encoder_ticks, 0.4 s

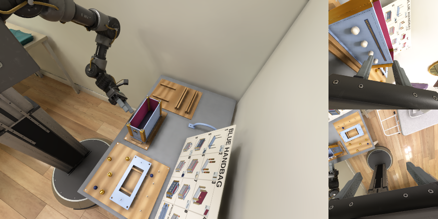R joints 136 27 -95 137 -68 39 -154, 335 -154 516, 0 0 -100, 0 -100 0, 110. L joints -12 57 -78 110 67 4 97, 309 330 118, 94 -26 -22, 6 -50 86, 47. Torso joints 860. Camera 676 56 735, -29 50 -82, 85 53 2
3598,2354,968,3604,1272,2497,295,110,1912,2699,1158,3297,2806,2098,3149,47,860

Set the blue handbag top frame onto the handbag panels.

3598,2354,967,3602,1271,2497,293,110,2011,2827,1153,3517,2626,1962,2965,61,860
